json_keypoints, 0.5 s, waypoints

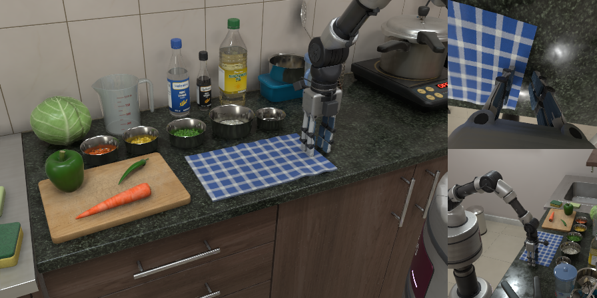R 411 -392 25, 0 0 -100, -72 -69 0, 38. Camera 290 625 610, 30 -80 -52, -93 -36 0
{"arm": {"points": [411.0, -392.0, 144.5, 431.6, -372.3, 24.4, 389.6, -412.4, 24.7]}}

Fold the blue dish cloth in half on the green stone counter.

{"arm": {"points": [416.2, -387.0, 137.2, 433.7, -370.9, 17.2, 398.9, -404.1, 17.3]}}
